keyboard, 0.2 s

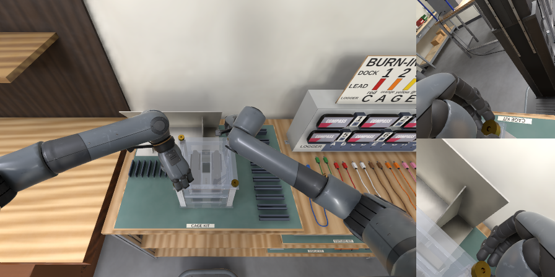R 89 590 477, 1 100 0, -13 0 99, 27, tips 13 23 122, 25 64 124, 6 68 125, -14 62 121. L -105 589 281, -1 100 0, -64 -1 77, 14, tips 19 -31 123, 25 -64 124, 6 -58 124, -14 -58 121. Base. Head -1 52. Camera 816, 0 78 62, 100 0 0

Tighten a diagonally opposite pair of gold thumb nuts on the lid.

R> a1 f1 q21 x1 thumb 2 2 1 index 0 3 1 ring -1 7 0 L> x14 thumb -1 0 0
